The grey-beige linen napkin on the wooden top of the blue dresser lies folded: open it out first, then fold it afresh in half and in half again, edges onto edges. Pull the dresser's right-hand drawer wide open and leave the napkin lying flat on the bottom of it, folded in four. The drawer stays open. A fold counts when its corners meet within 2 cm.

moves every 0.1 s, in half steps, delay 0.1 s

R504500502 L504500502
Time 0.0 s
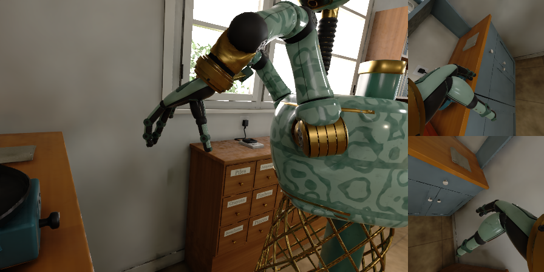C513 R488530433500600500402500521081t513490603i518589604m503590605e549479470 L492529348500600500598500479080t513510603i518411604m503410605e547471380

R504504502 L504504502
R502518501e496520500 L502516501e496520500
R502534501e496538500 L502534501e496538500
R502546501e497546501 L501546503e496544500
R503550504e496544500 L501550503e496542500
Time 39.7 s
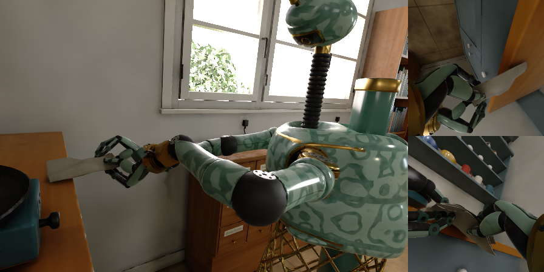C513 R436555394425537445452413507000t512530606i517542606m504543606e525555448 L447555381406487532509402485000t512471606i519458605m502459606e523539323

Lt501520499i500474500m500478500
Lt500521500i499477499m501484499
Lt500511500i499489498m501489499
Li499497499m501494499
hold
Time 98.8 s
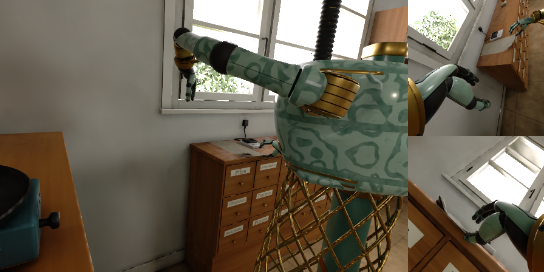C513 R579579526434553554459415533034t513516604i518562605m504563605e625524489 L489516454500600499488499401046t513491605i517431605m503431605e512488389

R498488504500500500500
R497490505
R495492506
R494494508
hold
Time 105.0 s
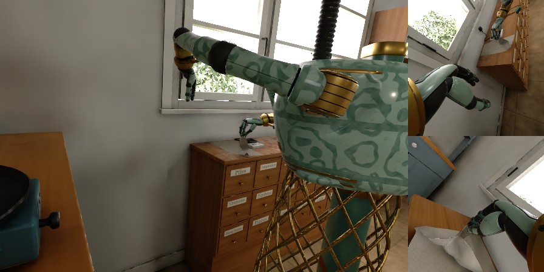C513 R551561532455589504411455507000t512533605i519540605m505541606e572489510 L489516454500600499488499401046t513491605i517431605m503431605e512488388

R446488473501478478500
R445492467501478478500
R446496464502478477500
R448502460505478476500
R449508454505478476500
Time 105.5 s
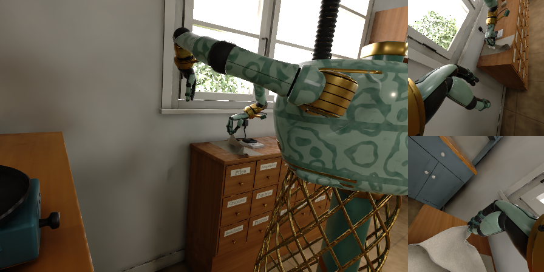C513 R536559525476597497404476486000t512533605i519540605m505542606e556480501 L489516454500600499488499401046t513491605i517431605m503431605e512488388

R450512450505480476500
R454518448507482475500
R461526442510484474500
R466532440510484474500
R475540440509484476500
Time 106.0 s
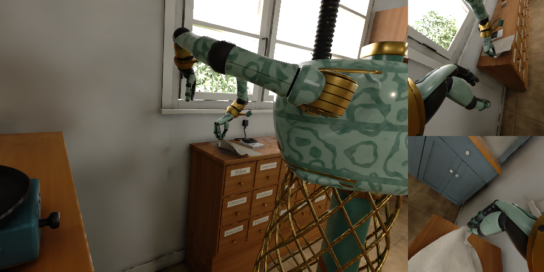C513 R523564512502600501406502467000t512533605i519540605m506542607e540479486 L489516455500600499488499401046t513491605i517431605m503431605e512488388

R482544439511482476500
R494544438511484476500
R503542437511486476500
R508536444512488479500
R513528453509490485500
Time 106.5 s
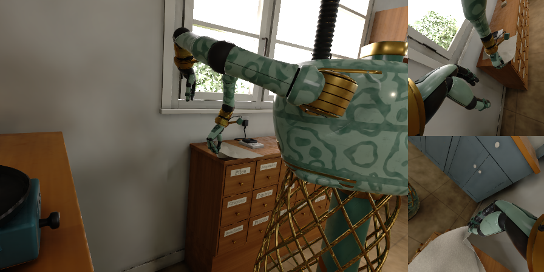C513 R520576495525596514415529455000t512534605i519540605m506542607e529485469 L489516455500600499488499401046t513491605i517431605m503431605e512488388

R512516470504494491500
R505504489
hold
R503500499500500500500
hold
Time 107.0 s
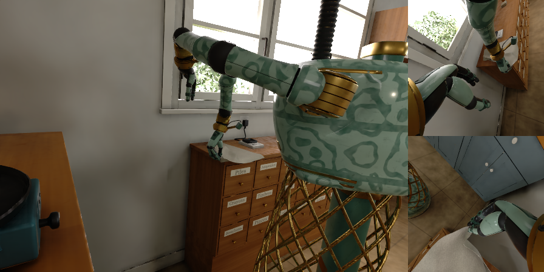C513 R521580489532593519420537452000t512534605i519540605m506542607e527487463 L489516455500600499488499401046t513491605i517431605m503431605e512488388

hold
Rt502512496i498494498m498496498
Rt501488502i501516503m498517502
Rt501463501i500540502m498537501
Rt502456498i501545499m500541499
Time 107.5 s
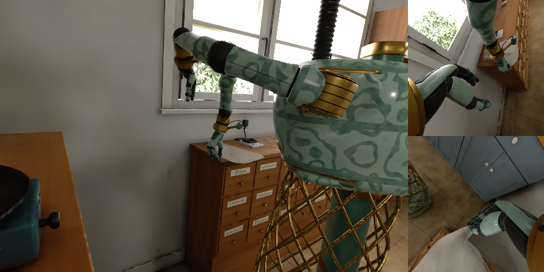C513 R521580489532593519420537452000t511533605i519543606m504544607e527487463 L489516454500600499488500401046t513491605i517431605m503431605e512488388

Rt501464497i499535497
Ri498517496m500518496
hold
Rm500505499
hold
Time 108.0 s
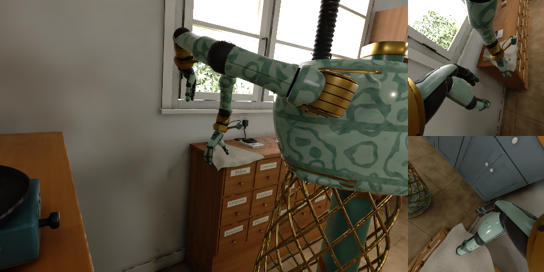C513 R521580489532593519420537452081t513490603i519588605m503588605e527487463 L489516455500600499488499401046t513491605i517431605m503431605e512488388

hold
hold
hold
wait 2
R496498494
R490498489
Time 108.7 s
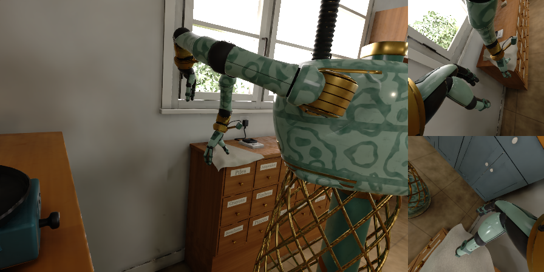C513 R521580489532593519420537452081t513489603i518589604m504590605e527487463 L489516455500600499488499401046t513491605i517431605m503431605e512488388

R483494483
R477488478
R482472487497508505500
R493452506495520511500
R504446520493526514500
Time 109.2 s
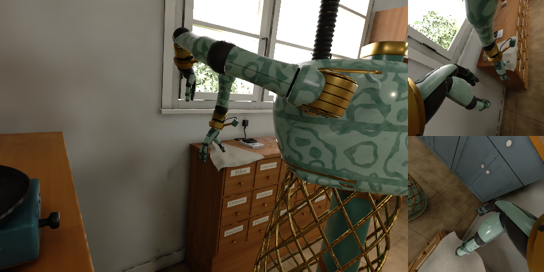C513 R516575486530594517417535456081t513489603i518589604m504590605e528484459 L489516454500600500488500401046t513491605i517431605m503431605e512488388

R508454526492528516500
R508466530495530515500
R509474537497530512500
R510480544500530509500
R511482552500532509500
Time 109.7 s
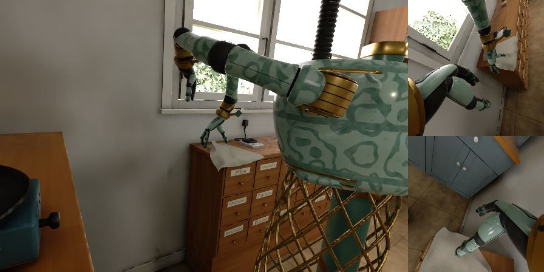C513 R517565495520598505404521480081t513489603i518589604m504590605e533476466 L489516455500600499488499401046t513491605i517431605m503431605e512488388

R518484557500532509500
R520486560500532509500
R521488563502532510500
R522490566503532508500
R523494564501532507500
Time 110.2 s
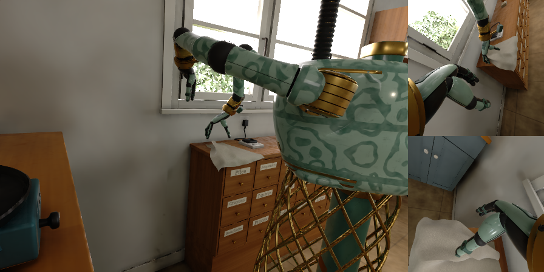C513 R522561512512599499401512510081t513489603i518589604m504590605e537474476 L489516455500600499488500401046t513491605i517431605m503431605e512488388

R525496560500532509500
R526498563503532508500
R530502567505532504500
R533506571505532504500
R536508574505532504500
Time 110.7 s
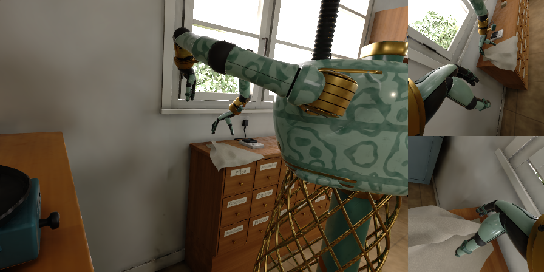C513 R529561531505600498409506540081t513489603i518589604m504590605e542477487 L489516455500600500488500401046t513491605i517431605m503431605e512488388

R537512572505534504500
R535516567505534504500
R534522560503532504500
R530528554503532504500
R524540542504528502500
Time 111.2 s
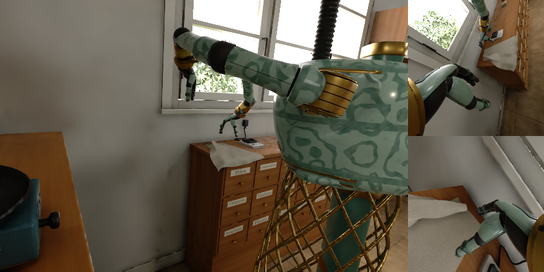C513 R538566551501600499426501567081t513489603i518589604m504590605e548484498 L489516455500600500488500401046t513491605i517431605m503431605e512488388

R519558531503520499500
R512548517502512501500
R506520505
hold
hold
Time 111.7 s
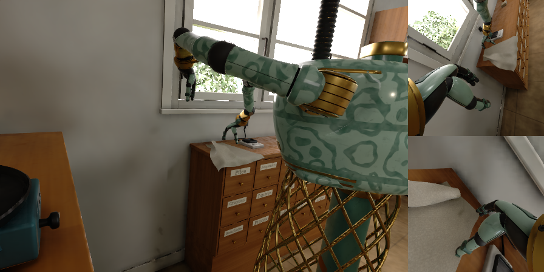C513 R541576558500600500435500576081t513489603i518589604m504590605e551494503 L489516455500600499488499401046t513491605i517431605m503431605e512488388

hold
hold
hold
R503500495
hold
hold
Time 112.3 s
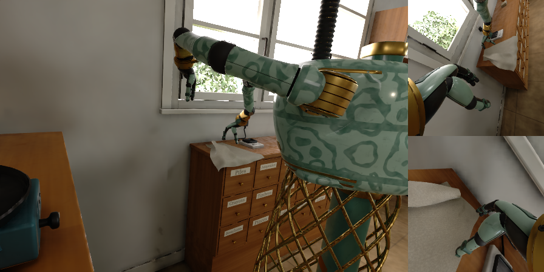C513 R541576558500600500435500576081t513489603i518589604m504590605e551494503 L489516455500600499488499401046t513491605i517431605m503431605e512488388

R501500494
R498514490499502497500
R497528488
R498524490499500497500
R500514496
